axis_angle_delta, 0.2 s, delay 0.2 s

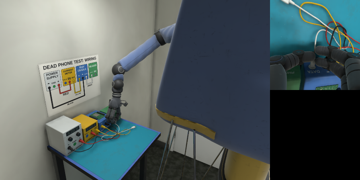R 608 -113 48, -5 26 -96, -16 95 27, 0, tips 0 -11 157, 15 9 159, -15 11 161. Camera -67 614 660, 53 -77 -35, -82 -57 1

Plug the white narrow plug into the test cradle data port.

position: 0.0 0.0 0.1; gripper: 1.1; thumb: 0.0 -0.8 0.1; index: 0.0 0.7 0.1; middle: 0.0 0.5 -0.1
